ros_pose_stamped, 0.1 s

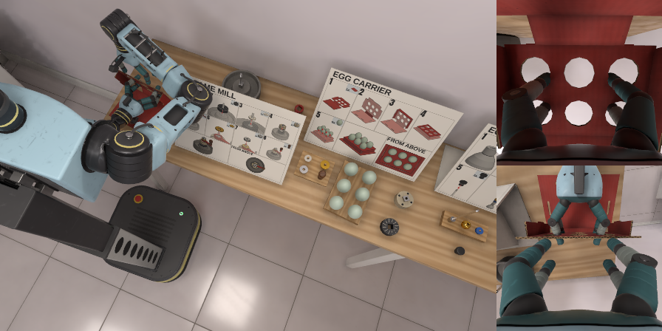R 438 5 194, -1 0 -100, 18 98 0, 78, tips 18 -47 132, 19 47 131, -19 46 132, -19 -47 132. L 444 3 92, 98 -19 -9, 19 98 0, 73, tips 19 44 132, 19 -45 132, -19 -44 131, -19 42 131. Base. Camera -103 -567 1235, 31 10 -95, 32 -95 0
right_pose: {position: {x: 0.4382, y: 0.0047, z: 0.1942}, orientation: {x: -0.088, y: -0.996, z: 0.000, w: 0.004}}
right_gripper: {position: 0.0784}
right_thumb: {thumb_x: 0.0185, thumb_y: -0.0473, thumb_z: 0.1316}
right_index: {index_x: 0.0186, index_y: 0.0473, index_z: 0.1314}
right_middle: {middle_x: -0.0186, middle_y: 0.0464, middle_z: 0.1320}
right_ring: {ring_x: -0.0186, ring_y: -0.0468, ring_z: 0.1318}
left_pose: {position: {x: 0.4437, y: 0.0028, z: 0.0922}, orientation: {x: 0.072, y: 0.734, z: -0.065, w: 0.673}}
left_gripper: {position: 0.0728}
left_thumb: {thumb_x: 0.0191, thumb_y: 0.0437, thumb_z: 0.1316}
left_index: {index_x: 0.0186, index_y: -0.0452, index_z: 0.1316}
left_middle: {middle_x: -0.0186, middle_y: -0.0440, middle_z: 0.1307}
left_ring: {ring_x: -0.0186, ring_y: 0.0424, ring_z: 0.1308}
base: {forward: 0.0000, left: 0.0000, turn_left: 0.000}

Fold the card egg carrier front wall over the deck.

right_pose: {position: {x: 0.4340, y: 0.0052, z: 0.1886}, orientation: {x: -0.086, y: -0.996, z: 0.001, w: 0.005}}
right_gripper: {position: 0.0804}
right_thumb: {thumb_x: 0.0185, thumb_y: -0.0488, thumb_z: 0.1316}
right_index: {index_x: 0.0186, index_y: 0.0482, index_z: 0.1314}
right_middle: {middle_x: -0.0186, middle_y: 0.0481, middle_z: 0.1319}
right_ring: {ring_x: -0.0186, ring_y: -0.0479, ring_z: 0.1317}
left_pose: {position: {x: 0.4456, y: 0.0027, z: 0.0929}, orientation: {x: 0.073, y: 0.735, z: -0.064, w: 0.671}}
left_gripper: {position: 0.0575}
left_thumb: {thumb_x: 0.0171, thumb_y: 0.0217, thumb_z: 0.1296}
left_index: {index_x: 0.0286, index_y: -0.0092, index_z: 0.1256}
left_middle: {middle_x: -0.0086, middle_y: -0.0089, middle_z: 0.1257}
left_ring: {ring_x: -0.0086, ring_y: 0.0096, ring_z: 0.1259}
base: {forward: 0.0001, left: 0.0000, turn_left: 0.001}
